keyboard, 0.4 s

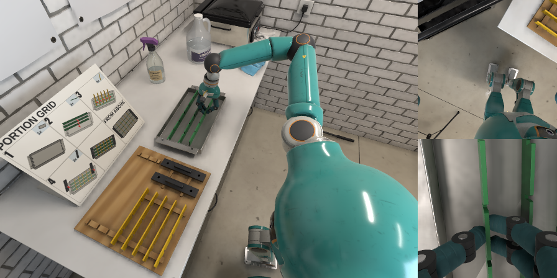R 2 678 697, -10 99 -1, -94 -9 34, 0, tips 0 -8 144, 12 7 146, -12 7 146. L -41 375 -48, 0 100 0, -9 0 100, 126, tips 0 75 145, 12 -74 147, -12 -74 147. Base. Camera 730, 2 79 62, 100 -2 0

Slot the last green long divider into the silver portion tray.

R> f9 i1 thumb 0 0 1 middle 0 -1 0
